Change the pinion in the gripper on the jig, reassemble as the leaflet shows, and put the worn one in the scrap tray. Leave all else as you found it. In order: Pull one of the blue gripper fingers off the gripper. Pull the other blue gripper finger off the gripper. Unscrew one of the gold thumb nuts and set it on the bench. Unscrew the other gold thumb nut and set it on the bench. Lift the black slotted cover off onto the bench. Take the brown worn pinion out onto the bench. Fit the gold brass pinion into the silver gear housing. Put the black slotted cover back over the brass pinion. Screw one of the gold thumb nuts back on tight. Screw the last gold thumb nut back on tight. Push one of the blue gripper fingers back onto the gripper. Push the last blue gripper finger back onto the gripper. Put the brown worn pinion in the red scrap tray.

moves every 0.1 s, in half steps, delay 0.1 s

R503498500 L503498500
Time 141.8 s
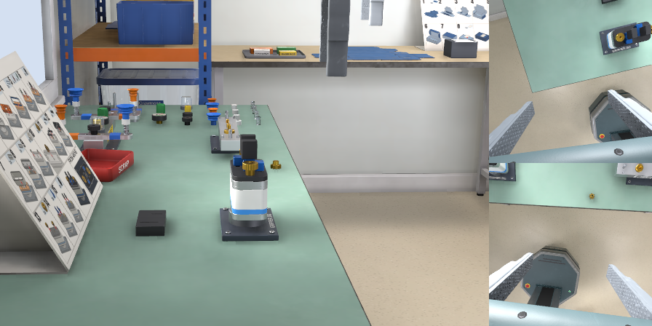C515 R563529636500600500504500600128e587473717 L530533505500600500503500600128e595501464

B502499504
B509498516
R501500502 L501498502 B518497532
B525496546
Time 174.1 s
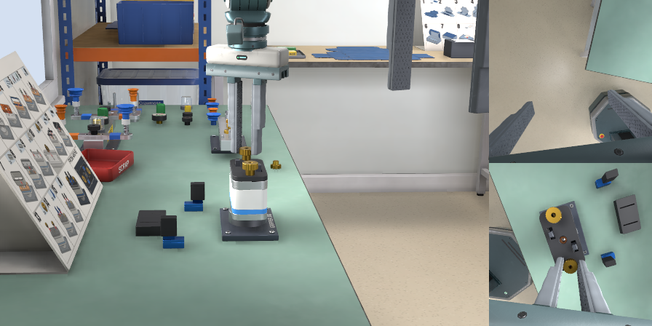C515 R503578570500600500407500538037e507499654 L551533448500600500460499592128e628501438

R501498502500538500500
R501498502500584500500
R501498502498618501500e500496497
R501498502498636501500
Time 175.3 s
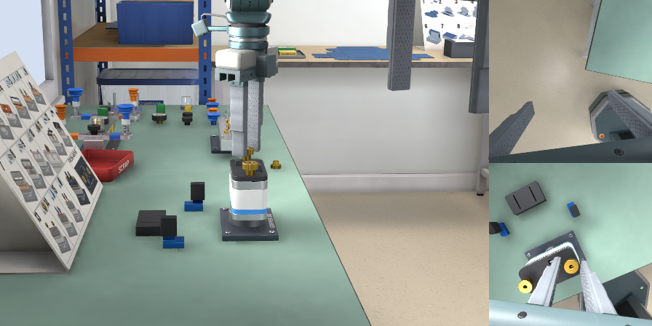C515 R503578570499600500567500574034e507497654 L551533448500600500460499592128e628501439

R501498504499642498500
R501498502500642500500
R501498502500642500500
R501498502500642500500
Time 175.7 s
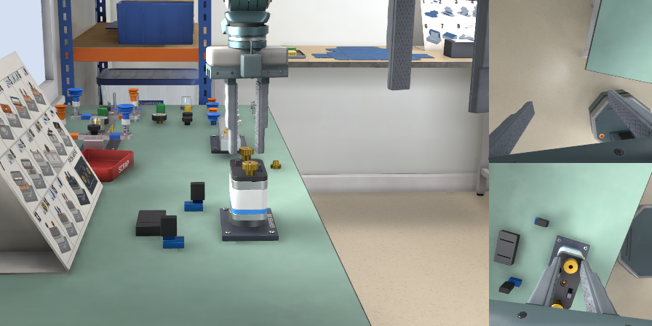C515 R503578570500600500599500510034e507497654 L551533448500600500460499592128e628501439

R501498502498642501500e500492497
R502498503498642501500
R502498503500642500500
R501498502500644500500
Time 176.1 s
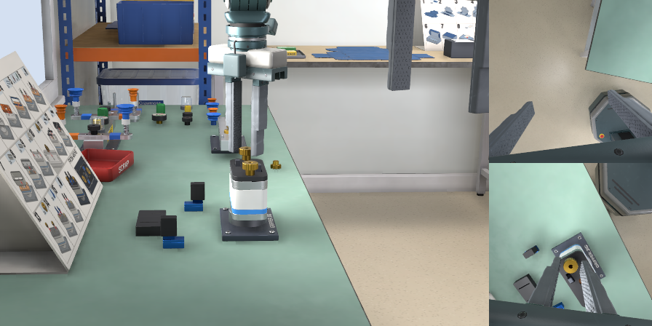C515 R503578570500600500575500434034e507495654 L551533448500600500460499592128e628501439

R501498502500644500500
R501498502500642500500
R501498502500642500500e500494497
R501498502500642500500
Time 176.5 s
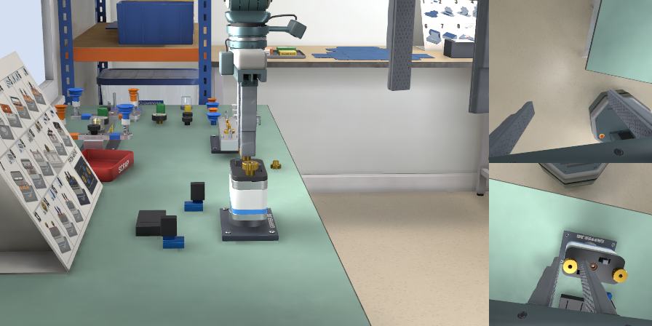C515 R503578570500600500501500400034e508495654 L551533448500600500460499592128e628501439

R501498502500642500500
R502498503500640500500
R502498503500606500500
R502498503500560500500
